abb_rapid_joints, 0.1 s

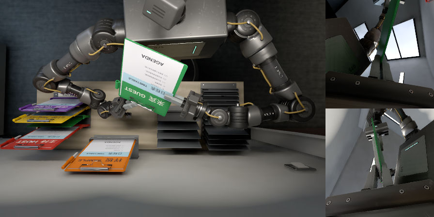R joints 36 63 -85 124 36 58 22, 325 -183 1191, -8 77 63, -72 38 -57, 12. L joints 84 36 -85 129 -7 24 51, 313 -40 1292, -46 -89 -1, 72 -38 58, 3. Torso joints 830. Base. Camera 391 -56 2106, -4 -1 -100, 6 100 -1
T_ROB_R: MoveAbsJ [36.0,63.0,-85.1,123.9,36.1,58.1,22.1], vmax, fine, tool0;
T_ROB_R: g_MoveTo 11.8;
T_ROB_L: MoveAbsJ [83.5,35.6,-84.6,129.1,-6.8,23.7,51.0], vmax, fine, tool0;
T_ROB_L: g_MoveTo 3.3;
Set_torso [830.1];
Set_base [0.0,0.0,0.0];

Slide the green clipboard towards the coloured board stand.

T_ROB_R: MoveAbsJ [36.1,63.1,-85.1,123.9,36.1,58.1,22.2], vmax, fine, tool0;
T_ROB_R: g_MoveTo 25.8;
T_ROB_L: MoveAbsJ [83.5,35.6,-84.6,129.1,-6.8,23.8,51.0], vmax, fine, tool0;
T_ROB_L: g_MoveTo 0.0;
